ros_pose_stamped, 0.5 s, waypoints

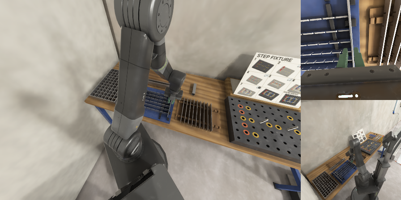R 167 -383 61, 0 0 -100, -76 -65 0, 15. Base. Head -32 54. Camera -108 -40 659, 50 -30 -81, -52 -85 0
pose: {position: {x: 0.1669, y: -0.3829, z: 0.0611}, orientation: {x: -0.907, y: 0.420, z: -0.001, w: 0.001}}
gripper: {position: 0.0152}
base: {forward: 0.0000, left: 0.0000, turn_left: 0.000}
head: {pan: -0.551, tilt: 0.948}

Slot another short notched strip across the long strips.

pose: {position: {x: 0.0945, y: -0.4435, z: 0.0532}, orientation: {x: -0.907, y: 0.420, z: 0.001, w: -0.002}}
base: {forward: 0.0001, left: 0.0001, turn_left: 0.000}
